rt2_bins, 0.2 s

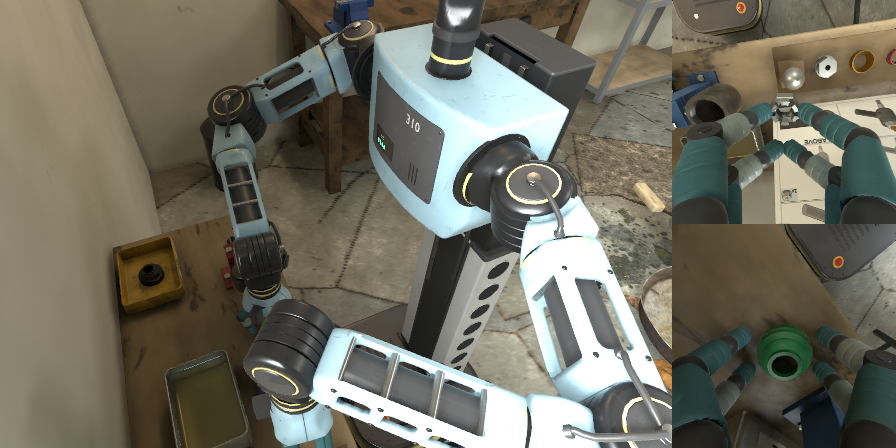R 390 37 20, -1 0 -100, -75 66 0, 55, tips 18 -36 131, 19 35 131, -19 36 131, -19 -36 132. L 417 304 194, 0 0 -100, 16 99 0, 19, tips 19 18 131, 19 -17 131, -19 -7 127, -19 7 128. Base. Camera 457 494 778, -28 -63 -72, -91 41 0

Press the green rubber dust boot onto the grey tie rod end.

0 128 128 126 128 128 128 130 128 128 128 128 128 128 128 128 128 128 128 128 128 128 128 128 128 128 247 128 128 128 128 128 128 128 128 128 128 128 128 128 128 128
